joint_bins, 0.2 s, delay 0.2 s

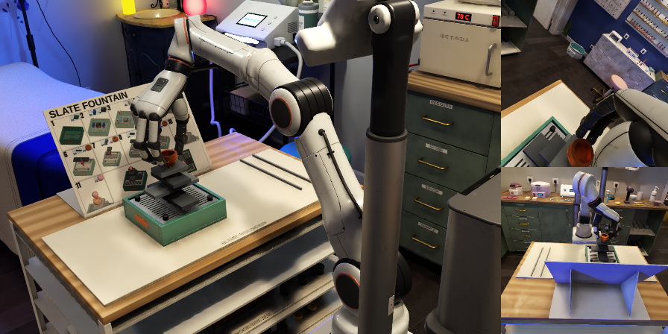R joints 6 28 56 -10 130 -146, 622 70 192, 0 0 -100, -17 99 0, 48, tips 22 31 176, 34 101 178, 8 101 178, -14 57 93, -30 55 85. Torso joints 350. Base. Camera -448 727 740, 68 -59 -43, -67 -74 -5

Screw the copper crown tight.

128 128 128 128 128 128 73 128 132 128 128 125 128 129 125 128 128 128 128 128 128 128 128 128 128 128
